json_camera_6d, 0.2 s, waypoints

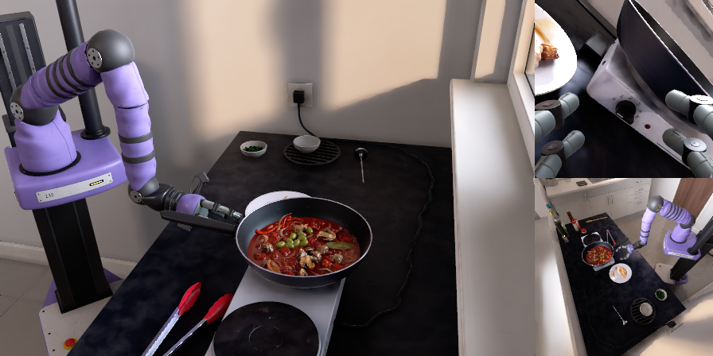R -70 113 1229, 92 34 -21, -13 -24 -96, 71, tips 18 -44 147, 18 42 146, -18 42 147, -18 -44 147. Camera 769, -4 -87 -49
{"arm": {"position": [-0.070, 0.113, 1.229], "rotation": [0.374, -0.911, 0.173, -0.133, -0.238, -0.962], "gripper": 0.071, "thumb": [0.018, -0.044, 0.147], "index": [0.018, 0.042, 0.146], "middle": [-0.018, 0.042, 0.147], "ring": [-0.018, -0.044, 0.147]}}

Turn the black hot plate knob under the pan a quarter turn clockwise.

{"arm": {"position": [-0.059, 0.125, 1.225], "rotation": [0.373, -0.907, 0.195, -0.135, -0.261, -0.956], "gripper": 0.057, "thumb": [0.018, -0.040, 0.147], "index": [0.018, 0.030, 0.146], "middle": [-0.018, 0.030, 0.147], "ring": [-0.018, -0.032, 0.147]}}
